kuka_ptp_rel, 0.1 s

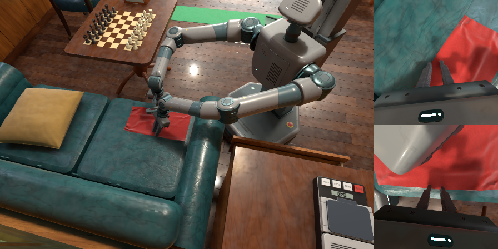R joints 79 42 -88 87 -98 85 4, 664 -289 469, 0 0 -100, 66 -75 0, 30. L joints 88 -14 -113 47 79 -60 66, 783 -160 471, 43 -2 -90, -5 -100 -1, 27. Torso joints 317. Camera 885 471 1604, -22 -44 -87, -85 52 -5

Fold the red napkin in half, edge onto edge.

R: PTP_REL {A1 -0.06, A2 0.06, A3 0.04, A4 0.11, A5 -0.18, A6 -0.30, A7 -0.27}
L: PTP_REL {A1 0.05, A2 -0.06, A3 -0.21, A4 -0.05, A5 0.22, A6 0.10, A7 -0.01}
